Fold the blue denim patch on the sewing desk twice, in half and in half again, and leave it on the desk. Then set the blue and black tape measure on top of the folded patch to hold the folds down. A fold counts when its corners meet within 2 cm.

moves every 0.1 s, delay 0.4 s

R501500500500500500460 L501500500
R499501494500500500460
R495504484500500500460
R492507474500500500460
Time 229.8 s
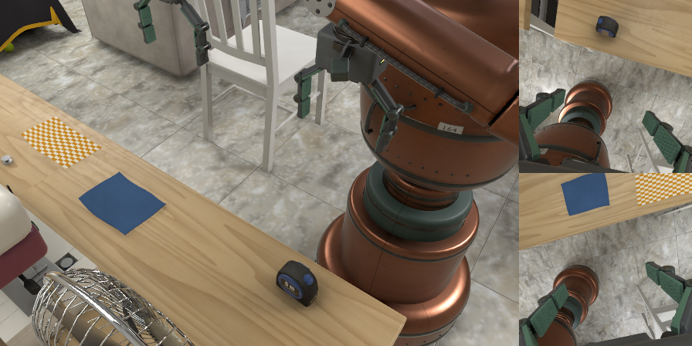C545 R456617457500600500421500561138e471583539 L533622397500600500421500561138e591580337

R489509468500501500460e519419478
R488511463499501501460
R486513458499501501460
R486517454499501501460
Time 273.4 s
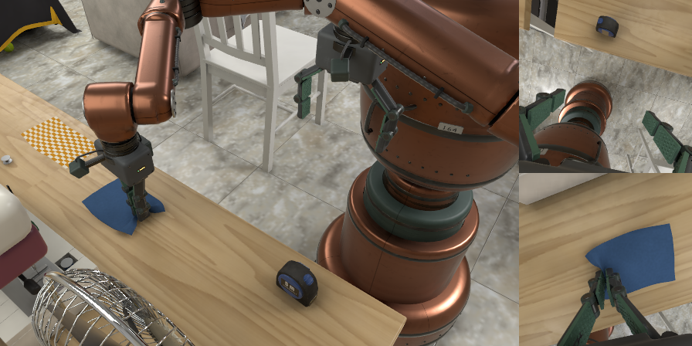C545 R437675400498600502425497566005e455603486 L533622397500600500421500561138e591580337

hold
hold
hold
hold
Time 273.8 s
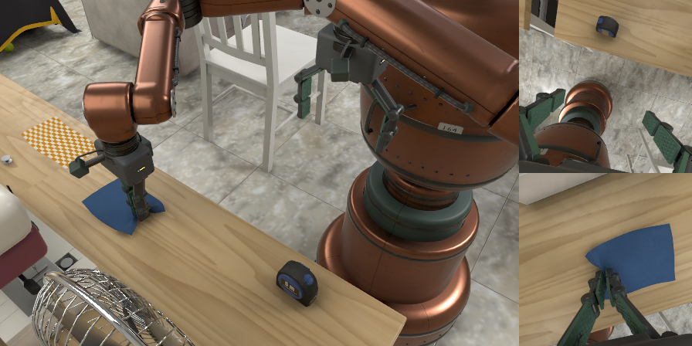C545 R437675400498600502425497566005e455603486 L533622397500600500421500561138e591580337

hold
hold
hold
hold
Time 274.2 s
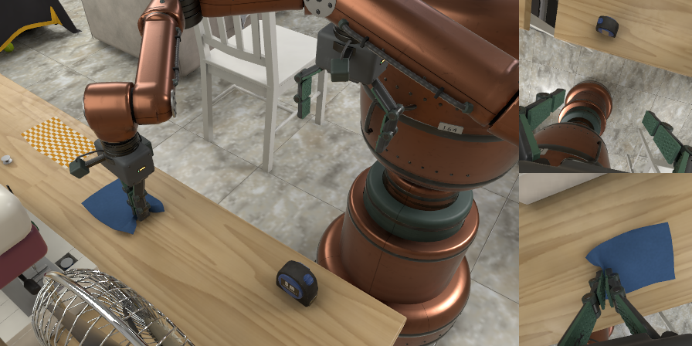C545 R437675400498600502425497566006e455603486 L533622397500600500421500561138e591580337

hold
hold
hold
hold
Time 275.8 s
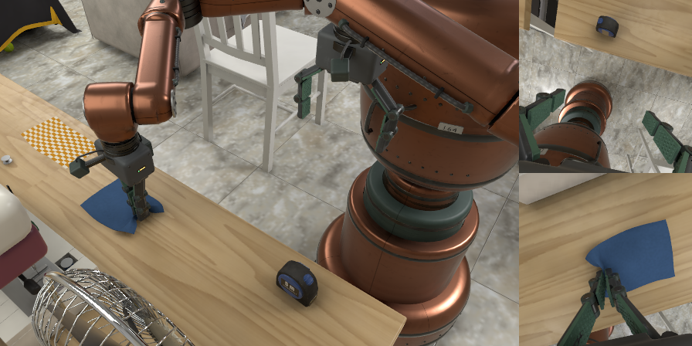C545 R437675400498600502425497566003e455603486 L533622397500600500421500561138e591580337

hold
hold
hold
hold
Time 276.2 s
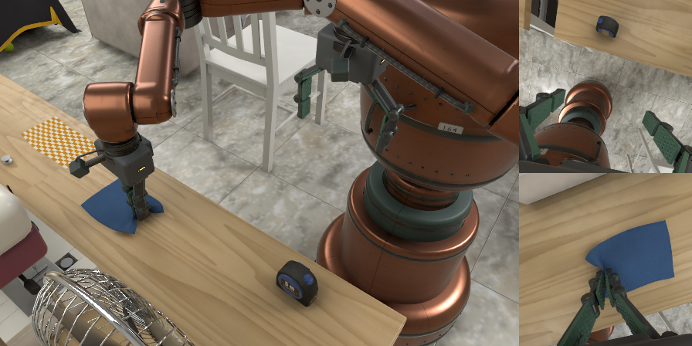C545 R437675400498600502425497566002e455603486 L533622397500600500421500561138e591580337

hold
hold
hold
hold
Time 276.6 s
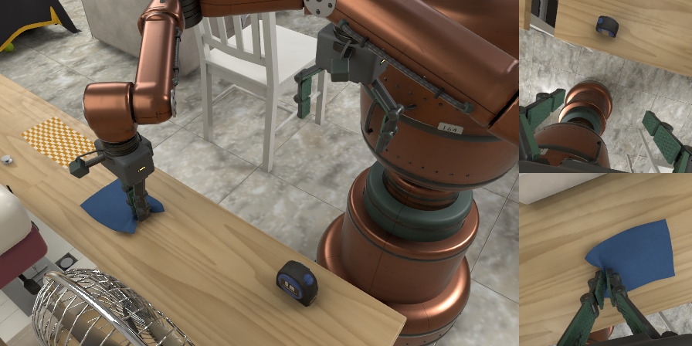C545 R437675400498600502425497566005e455603486 L533622397500600500421500561138e591580337

hold
hold
hold
hold
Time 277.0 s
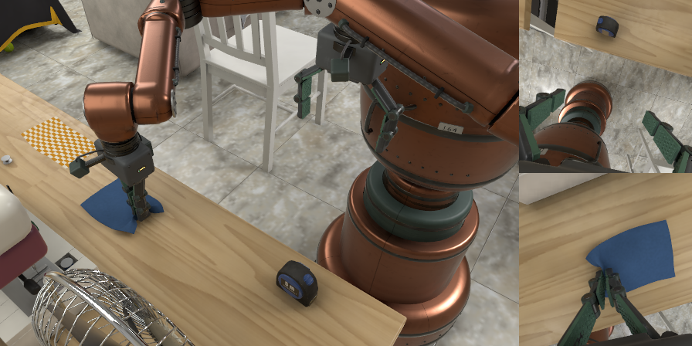C545 R437675400498600502425497566006e455603486 L533622397500600500421500561138e591580337

hold
hold
hold
hold
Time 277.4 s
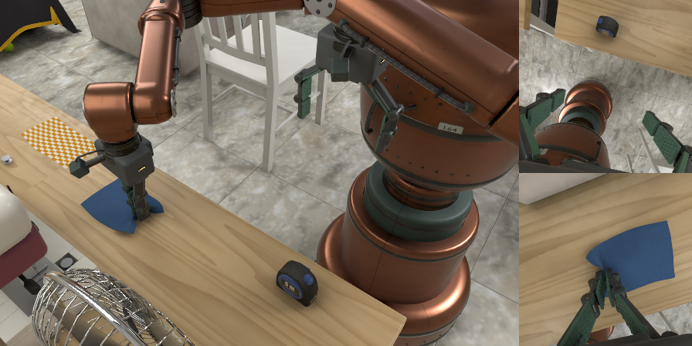C545 R437675400498600502425497566007e455603486 L533622397500600500421500561138e591580337

hold
hold
R500496501498500497500
R498491502495500495500
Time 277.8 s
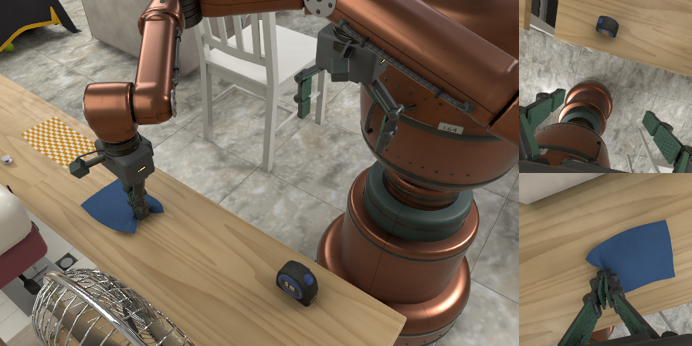C545 R437675400498600502425497566004e455603486 L533622397500600500421500561138e591580337

R496487504494500493500
R496486505493500493500
R495486505494500493500
R494486506494500493500
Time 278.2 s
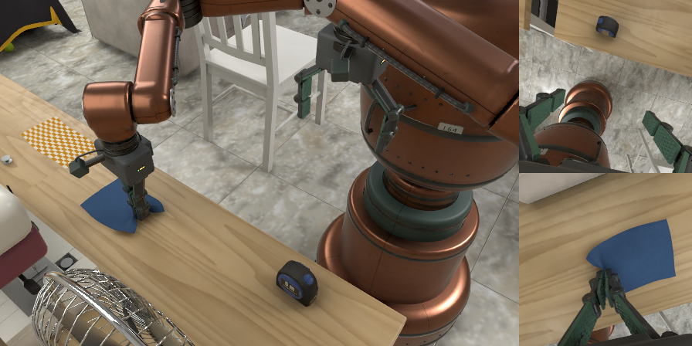C545 R437674400501600500425501566000e455602488 L533622397500600500421500561138e591580337

R493487506494500493500
R492488507494500493500
R493489507494500493500
R492490508494500493500
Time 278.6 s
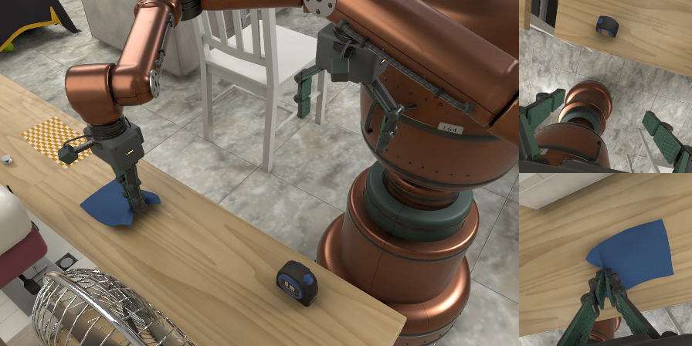C545 R435670402508599493425511566003e455601492 L533622397500600500421500561138e591580337

R492492508493500493500
R491493508493500493500
R491493508493500493500
R490494508494500493500
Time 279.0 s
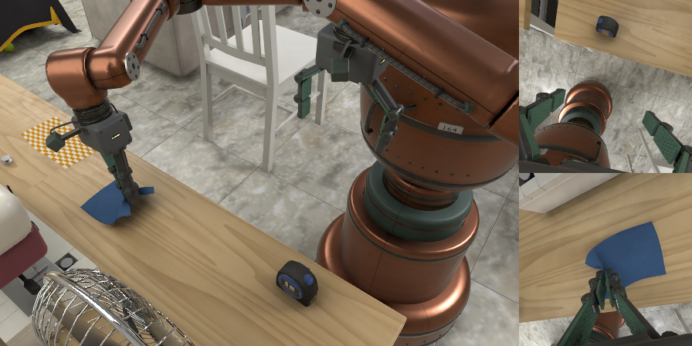C545 R432665404518597485427524564000e455599497 L533622397500600500421500561138e591580337

R490496509494500493500
R490497509494500493500
R490499509494500493500
R491500509494500493500
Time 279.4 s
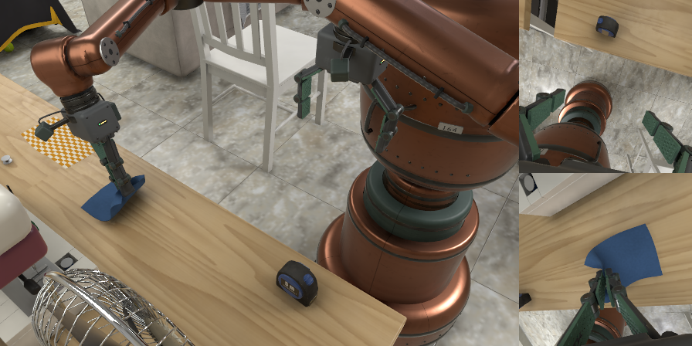C545 R428663407526594477430535562002e456598500 L533622397500600500421500561138e591580337

R494501506
R497501503498500498500
hold
R501499500
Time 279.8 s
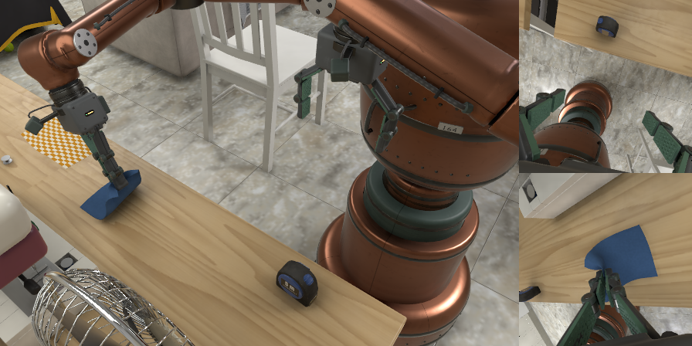C545 R425663410534589470433545559002e456599502 L533622397500600500421500561138e591580337

hold
hold
hold
hold
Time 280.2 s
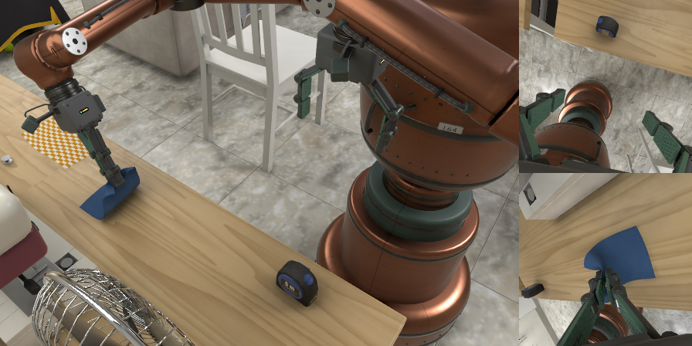C545 R424663411536588468434548558001e456600502 L533622397500600500421500561138e591580337

hold
hold
hold
hold
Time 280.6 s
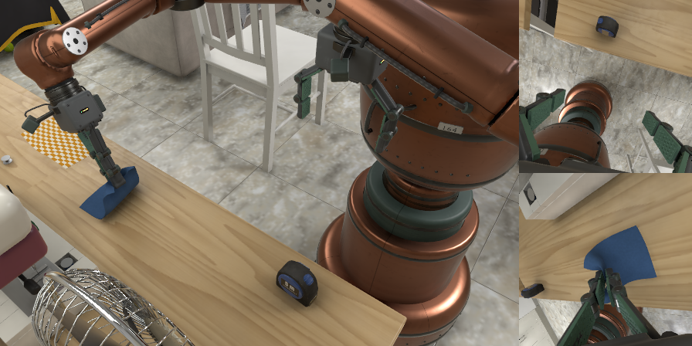C545 R424663411536588468434548558000e456600502 L533622397500600500421500561138e591580337

hold
R501500500500500500495
R501499500
hold
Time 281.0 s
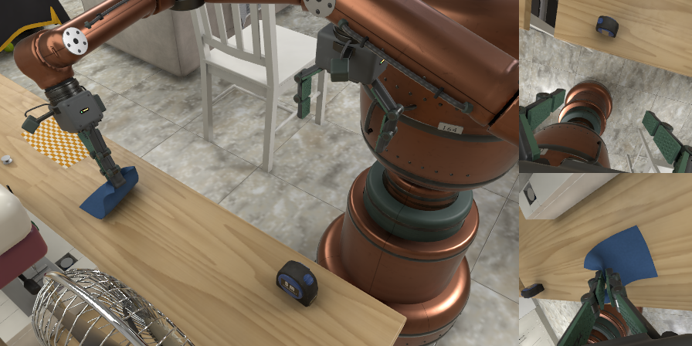C545 R424663411536588469434548558004e456600502 L533622397500600500421500561138e591580337

hold
hold
hold
hold
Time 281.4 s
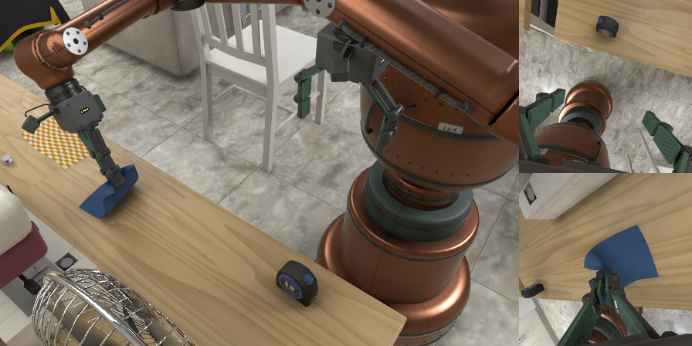C545 R424663411536588469434548558003e456600502 L533622397500600500421500561138e591580337

hold
hold
hold
hold
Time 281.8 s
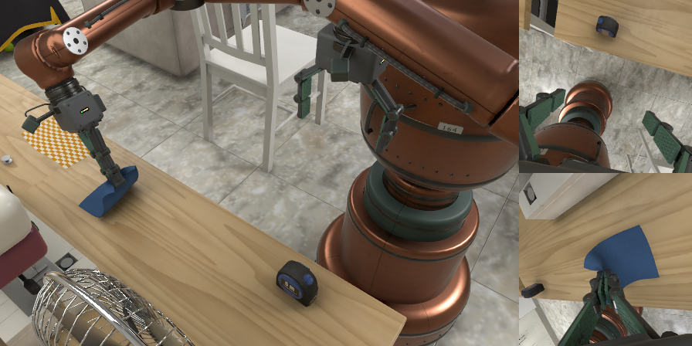C545 R424663411536588469434548558005e456600502 L533622397500600500421500561138e591580337

hold
hold
hold
hold
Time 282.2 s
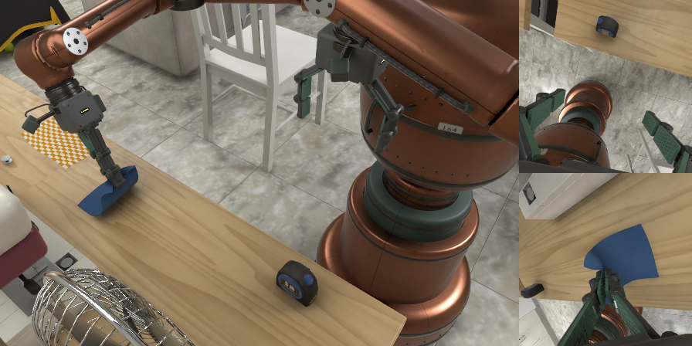C545 R424663411536588469434547558006e456600502 L533622397500600500421500561138e591580337

hold
R501500500
hold
hold
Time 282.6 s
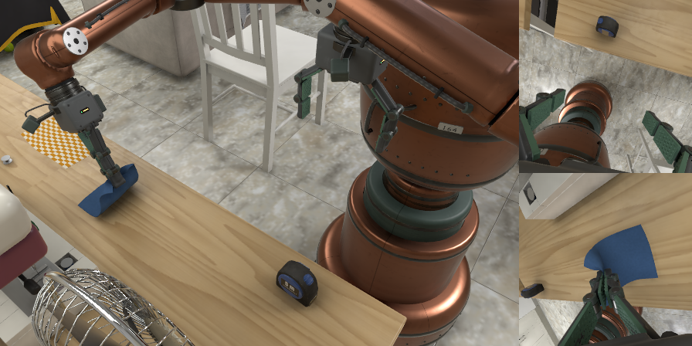C545 R424663411536588469434547558004e456600502 L533622397500600500421500561138e591580337

hold
hold
hold
hold
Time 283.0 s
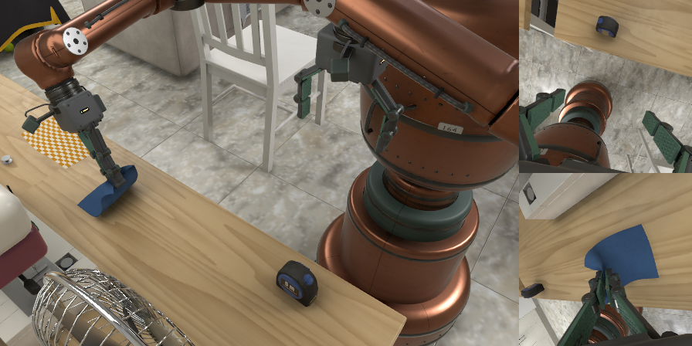C545 R424663411536588469434548558003e456600502 L533622397500600500421500561138e591580337

R497500503497500498500
R494502506496500495500
R491503508494500493500
R491505508494500493500
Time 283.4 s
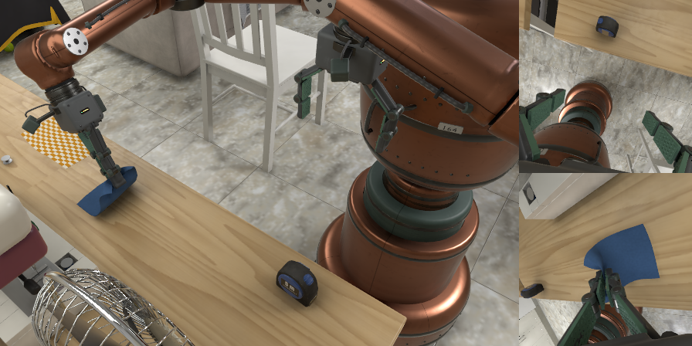C545 R424663411536588468434548558003e456600502 L533622397500600500421500561138e591580337

R491504508493500493500
R493505508493500493500 L501499500
R493508507494500493500
R492508507494500493500
